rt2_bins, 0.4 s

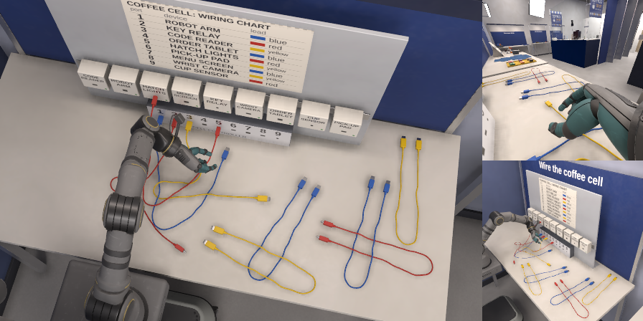R 523 -149 129, 41 -61 -68, -83 -56 0, 16, tips 12 20 104, 13 59 105, 6 37 62. Base. Camera -85 -369 1755, 36 8 -93, 21 -98 0

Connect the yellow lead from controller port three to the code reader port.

0 100 77 96 122 126 62 205 128 128 128 128 128 128 128 128 128 128 128 128
